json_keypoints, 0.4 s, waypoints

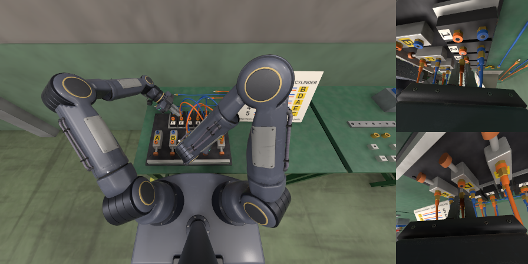R 343 -36 111, 57 -33 -75, 50 87 0, 10. L 512 112 113, -17 -65 -74, 97 -26 0, 10. Base. Head 0 60. Camera 40 1 715, 50 0 -87, 0 -100 0
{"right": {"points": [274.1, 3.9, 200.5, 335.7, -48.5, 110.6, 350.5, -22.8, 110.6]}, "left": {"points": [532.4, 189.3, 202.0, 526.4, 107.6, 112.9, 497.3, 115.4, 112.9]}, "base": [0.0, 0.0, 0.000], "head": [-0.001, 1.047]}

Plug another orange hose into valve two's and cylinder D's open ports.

{"right": {"points": [273.6, 4.0, 178.6, 337.6, -44.2, 88.7, 347.7, -26.6, 88.7]}, "left": {"points": [532.1, 189.5, 180.7, 521.3, 109.2, 91.6, 501.9, 114.4, 91.6]}, "base": [0.0, -0.1, 0.000]}
